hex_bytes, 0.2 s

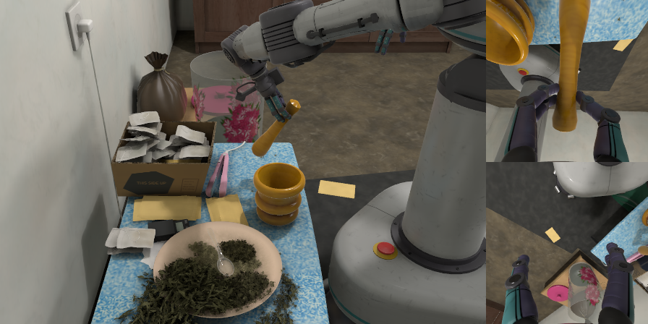R 332 360 998, 0 100 0, -69 0 -72, 83, tips 0 -50 96, 8 49 97, -8 49 97. L 91 468 873, 54 84 -5, 11 0 99, 15, tips 0 13 95, 8 -13 97, -8 -13 96. Camera 643, 0 56 83, 100 0 0

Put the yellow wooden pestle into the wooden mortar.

8008008008008008000008008008008008008008008008007777A07628167DD7F4FE2800800800800800800800800800
